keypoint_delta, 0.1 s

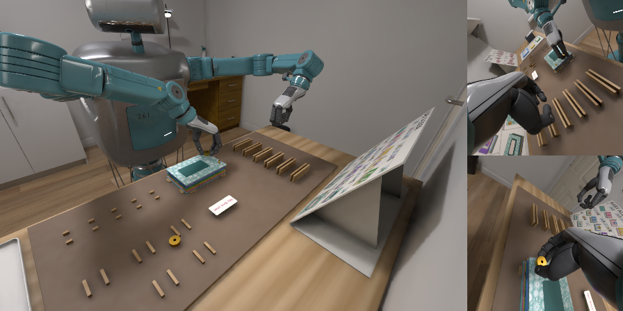R -80 368 636, -1 100 0, 97 1 23, 17, tips 14 30 124, 24 62 125, 6 62 125. L 171 287 685, 0 100 0, 70 0 72, 2, tips 18 -35 106, 18 -59 108, 6 -44 74. Base. Camera 1230, 2 52 86, 100 -4 0

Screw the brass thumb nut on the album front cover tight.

R501500499513500510486500492t501509498i499495499m500496498 L500500500t500500500i500500500m499500500
